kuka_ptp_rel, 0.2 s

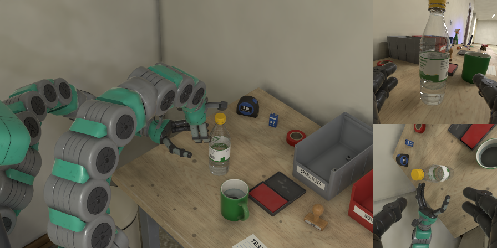R joints 8 -3 -7 26 21 18 149, 544 -215 286, 54 0 -84, -80 -30 -52, 79, tips 0 -49 146, 12 48 147, -12 48 146. L joints -23 17 22 21 63 26 -48, 653 -140 96, 1 -100 0, -100 -1 0, 110, tips 0 64 146, 12 -62 147, -12 -63 147. Camera -618 -692 1362, 69 31 -65, 40 -92 -2

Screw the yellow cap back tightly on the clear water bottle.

R: PTP_REL {A1 -0.01, A2 -0.05, A3 0.02, A4 0.06, A5 0.00, A6 -0.07, A7 -0.03}
R: GRIP(79.7)
L: PTP_REL {A1 1.34, A2 -0.16, A3 0.05, A4 0.06, A5 -1.20, A6 0.23, A7 0.43}
